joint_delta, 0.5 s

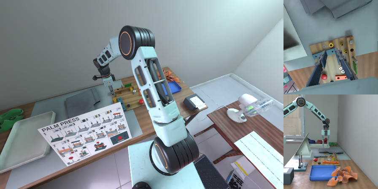R joints -11 47 23 84 -21 53 -61, 543 248 135, -1 -1 -100, 98 19 -1, 33. Torso joints 406. Base. Camera -6 119 736, 62 -13 -78, -21 -98 0

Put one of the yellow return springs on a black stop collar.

R484568480494480432514501
